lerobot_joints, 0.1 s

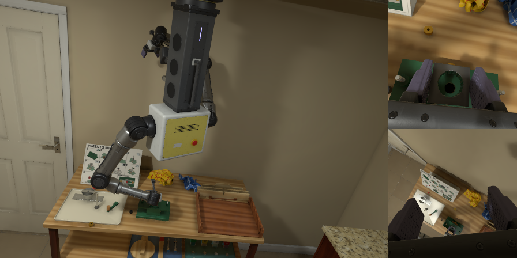R joints 142 14 -85 78 -75 99 58, 450 -10 997, 58 4 -81, 14 -99 4, 94. L joints 16 29 -125 108 -59 -81 -79, 79 53 150, 70 -44 -56, -53 -85 0, 55. Torso joints 774. Base. Camera -1129 753 1315, 72 -55 -42, -54 -82 16
{"right_j1.pos": 142.1, "right_j2.pos": 14.0, "right_j3.pos": -85.2, "right_j4.pos": 77.8, "right_j5.pos": -74.7, "right_j6.pos": 99.5, "right_j7.pos": 58.4, "right_grip.pos": 100, "left_j1.pos": 15.8, "left_j2.pos": 28.8, "left_j3.pos": -124.8, "left_j4.pos": 107.9, "left_j5.pos": -59.3, "left_j6.pos": -81.0, "left_j7.pos": -78.7, "left_grip.pos": 59, "t1.pos": 774.1, "forward.pos": 0.0, "left.pos": 0.0, "turn_left.pos": 0.0}

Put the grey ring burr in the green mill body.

{"right_j1.pos": 142.1, "right_j2.pos": 14.0, "right_j3.pos": -85.2, "right_j4.pos": 77.9, "right_j5.pos": -74.7, "right_j6.pos": 99.4, "right_j7.pos": 58.5, "right_grip.pos": 100, "left_j1.pos": 15.4, "left_j2.pos": 27.4, "left_j3.pos": -124.7, "left_j4.pos": 104.7, "left_j5.pos": -58.8, "left_j6.pos": -79.6, "left_j7.pos": -77.2, "left_grip.pos": 49, "t1.pos": 774.6, "forward.pos": 0.1, "left.pos": 0.0, "turn_left.pos": 0.0}
